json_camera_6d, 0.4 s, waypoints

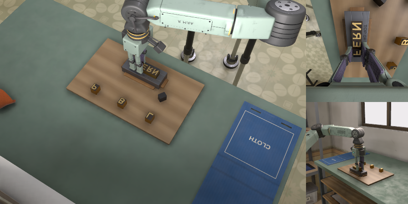R -44 -124 1056, -1 48 88, -51 75 -42, 23. Camera 926, 1 -48 -88
{"arm": {"position": [-0.044, -0.124, 1.056], "rotation": [0.861, 0.449, -0.237, -0.508, 0.751, -0.421], "gripper": 0.023}}

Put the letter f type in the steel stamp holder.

{"arm": {"position": [-0.044, -0.123, 1.060], "rotation": [0.861, 0.450, -0.237, -0.508, 0.751, -0.422], "gripper": 0.019}}
